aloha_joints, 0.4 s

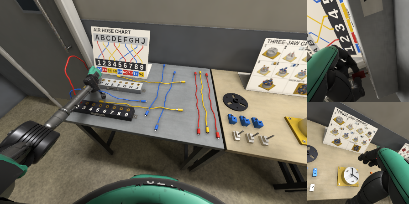R joints 71 114 -27 112 -85 95 -145, 296 -501 491, 1 0 -100, 86 -51 1, 96, tips 15 -12 123, 21 106 124, 4 106 125, -13 107 122, -28 104 102. L joints 37 31 -29 56 -32 -30 6, 679 473 61, 38 84 -38, -92 40 -3, 2, tips 16 -35 106, 18 -59 110, 7 -45 62, -10 -43 56, -23 -42 50. Torso joints 321. Base. Head 5 48. Camera 101 6 551, 62 6 -78, 8 -100 -1
[0.646, 0.539, -0.514, 0.979, -0.567, -0.532, 0.108, 0.02, 0.016, -0.035, 0.106, 0.018, -0.059, 0.110, 0.007, -0.045, 0.062, -0.010, -0.043, 0.056, -0.023, -0.042, 0.050, 1.243, 1.992, -0.463, 1.963, -1.489, 1.654, -2.537, 1.00, 0.015, -0.012, 0.123, 0.021, 0.106, 0.124, 0.004, 0.106, 0.125, -0.013, 0.107, 0.122, -0.028, 0.104, 0.102, 0.321, 0.000, 0.000, 0.000, 0.083, 0.842]

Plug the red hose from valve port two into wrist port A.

[0.643, 0.522, -0.507, 0.930, -0.627, -0.500, 0.159, 0.01, 0.020, -0.057, 0.090, 0.023, -0.036, 0.093, 0.007, -0.045, 0.062, -0.010, -0.043, 0.056, -0.022, -0.042, 0.051, 1.234, 1.984, -0.451, 1.963, -1.493, 1.660, -2.531, 1.00, 0.015, -0.012, 0.123, 0.021, 0.106, 0.124, 0.004, 0.106, 0.125, -0.013, 0.107, 0.122, -0.028, 0.104, 0.102, 0.320, 0.000, 0.000, 0.000, 0.083, 0.840]
